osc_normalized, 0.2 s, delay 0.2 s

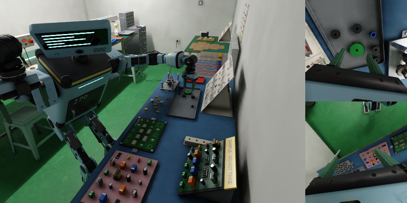R 378 -395 345, 0 0 -100, 0 100 0, 110. L 494 599 52, -1 -1 -100, -98 19 1, 64. Base. Camera 1027 -575 682, -51 69 -51, 81 59 -2

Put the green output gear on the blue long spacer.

[0.000, 0.000, 0.000, 0.000, 0.000, 0.000, -1.00, -0.002, -0.001, -0.012, 0.000, 0.000, 0.000, -0.16, 0.000, 0.000, 0.000]
